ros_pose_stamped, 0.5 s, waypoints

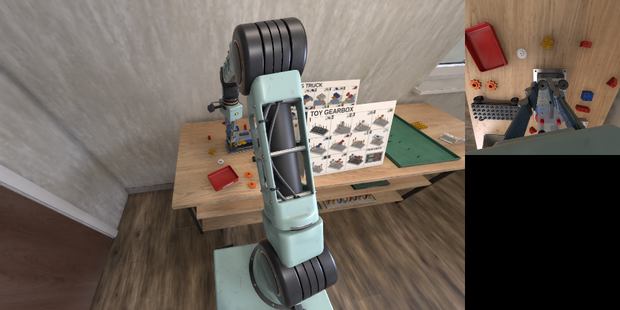R 572 53 102, 0 0 -100, 92 38 0, 23. Base. Head -8 48. Camera -2 124 605, 66 -9 -74, -14 -99 0
pose: {position: {x: 0.5722, y: 0.0527, z: 0.1017}, orientation: {x: -0.555, y: -0.832, z: 0.000, w: 0.002}}
gripper: {position: 0.0231}
base: {forward: 0.0000, left: 0.0000, turn_left: 0.000}
head: {pan: -0.138, tilt: 0.836}

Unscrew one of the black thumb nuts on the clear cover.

pose: {position: {x: 0.5729, y: 0.0519, z: 0.1027}, orientation: {x: -0.092, y: -0.996, z: -0.002, w: 0.003}}
gripper: {position: 0.0103}
base: {forward: 0.0001, left: 0.0000, turn_left: 0.000}
head: {pan: -0.136, tilt: 0.834}
